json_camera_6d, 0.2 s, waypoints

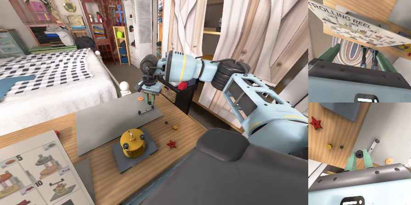R -23 -1 570, -1 77 63, -93 -24 27, 21. L -422 133 101, 0 78 63, 79 -39 48, 110. Base. Head -38 39. Camera 504, 0 -78 -63
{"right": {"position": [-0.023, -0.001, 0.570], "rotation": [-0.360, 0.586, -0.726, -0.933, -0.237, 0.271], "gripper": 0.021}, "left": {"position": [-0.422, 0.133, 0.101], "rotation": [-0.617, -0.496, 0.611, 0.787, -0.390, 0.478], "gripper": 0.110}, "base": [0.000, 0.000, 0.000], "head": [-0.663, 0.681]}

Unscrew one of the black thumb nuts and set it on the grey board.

{"right": {"position": [-0.012, 0.020, 0.610], "rotation": [-0.704, 0.446, -0.553, -0.710, -0.452, 0.540], "gripper": 0.014}, "left": {"position": [-0.422, 0.132, 0.101], "rotation": [-0.617, -0.496, 0.611, 0.787, -0.390, 0.478], "gripper": 0.110}, "base": [0.000, 0.000, 0.000], "head": [-0.663, 0.681]}
